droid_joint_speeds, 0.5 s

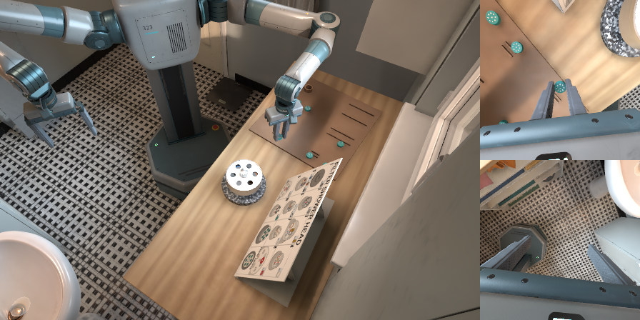R joints -16 125 19 123 -61 72 -141, 446 -404 251, 0 0 -100, 0 -100 0, 128. L joints 87 54 -90 108 -92 88 -124, 574 310 79, 0 0 -100, 3 -100 0, 25. Torso joints 690. Base. Camera 1245 -96 1088, -52 18 -84, 35 94 -1

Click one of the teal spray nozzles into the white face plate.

[0.00, 0.00, 0.00, -0.01, 0.01, 0.01, -0.01, 0.00, 0.08, -0.30, 0.01, -0.27, 0.07, 0.06, 0.08, 0.89, -0.004, 0.000, 0.000, 0.000]
